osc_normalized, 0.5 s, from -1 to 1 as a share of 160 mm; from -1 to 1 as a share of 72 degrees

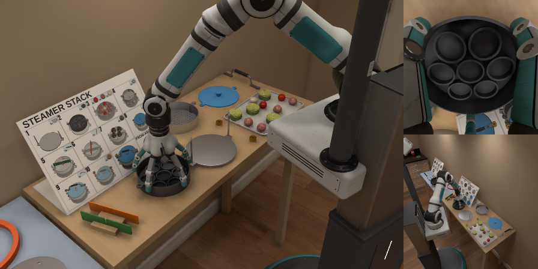R 382 440 917, 0 0 -100, 97 25 0, 158, tips 0 -92 145, 87 -29 145, 53 73 146, -53 73 146, -87 -28 145. Base. Camera -522 874 1763, 68 -44 -58, -55 -83 -2

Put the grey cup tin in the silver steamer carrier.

[-0.002, 0.000, 0.372, 0.000, 0.000, 0.000, -0.90, 0.000, 0.007, 0.003, -0.006, 0.002, 0.001, -0.006, -0.009, 0.002, 0.006, -0.002, 0.001, 0.007, 0.000, 0.001, 0.000, 0.000, 0.000]
